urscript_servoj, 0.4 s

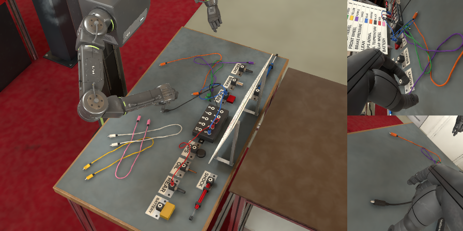R joints 57 59 -88 117 98 -52 -54, 335 -136 103, -10 0 -99, -18 98 2, 60, tips 13 -10 103, 13 89 104, 5 37 62, -8 34 56, -18 32 50. L joints 67 104 -102 121 116 -24 -87, 344 383 144, 32 12 -94, -37 93 0, 12, tips 12 -22 105, 13 -57 105, 5 -37 62, -8 -34 55, -18 -33 50. Torso joints 760. Base. Camera 902 -1080 1381, -31 54 -78, 89 46 -3
servoj([1.0022, 1.0341, -1.5393, 2.0383, 1.7045, -0.9058, -0.9450]) # right
rq_move(64) # right
set_thumb([0.013, -0.010, 0.103]) # right
set_index([0.013, 0.089, 0.104]) # right
set_middle([0.005, 0.037, 0.062]) # right
set_ring([-0.008, 0.034, 0.056]) # right
set_little([-0.018, 0.032, 0.050]) # right
servoj([1.1664, 1.8143, -1.7838, 2.1145, 2.0206, -0.4123, -1.5179]) # left
rq_move(218) # left
set_thumb([0.012, -0.022, 0.105]) # left
set_index([0.013, -0.057, 0.105]) # left
set_middle([0.005, -0.037, 0.062]) # left
set_ring([-0.008, -0.034, 0.055]) # left
set_little([-0.018, -0.033, 0.050]) # left
set_torso([0.760])
set_base([0.000, 0.000, 0.0000])

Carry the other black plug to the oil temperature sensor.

servoj([1.2429, 0.8789, -1.8078, 2.0279, 1.8115, -0.9537, -1.2861]) # right
set_thumb([0.013, -0.010, 0.104]) # right
set_index([0.013, 0.089, 0.103]) # right
set_ring([-0.009, 0.034, 0.055]) # right
servoj([1.1673, 1.8177, -1.7806, 2.1176, 2.0203, -0.4160, -1.5156]) # left
rq_move(217) # left
set_index([0.012, -0.057, 0.106]) # left
set_middle([0.006, -0.037, 0.062]) # left
set_torso([0.758])
set_base([0.000, 0.000, -0.0001])
